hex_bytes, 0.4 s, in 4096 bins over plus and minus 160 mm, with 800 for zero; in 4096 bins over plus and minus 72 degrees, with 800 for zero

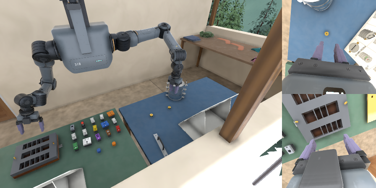R -694 686 556, -11 97 -22, -93 -18 -32, 94. L 239 644 887, 0 100 0, 70 0 -72, 36. Base. Camera 835, -2 60 80, 100 3 0

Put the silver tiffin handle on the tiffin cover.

8008008008008008000004439A58FD7FF7F96389D0800800800
